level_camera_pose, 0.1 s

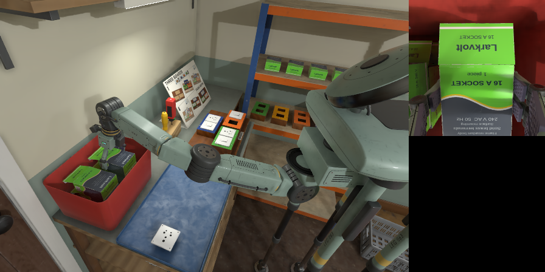R -334 651 679, -17 98 5, 32 1 95, 84. Base. Camera 788, 4 60 80, 100 -6 0
R416663420483598505532501595084 B500500500

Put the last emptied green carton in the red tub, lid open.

R416663420483599505531501595099
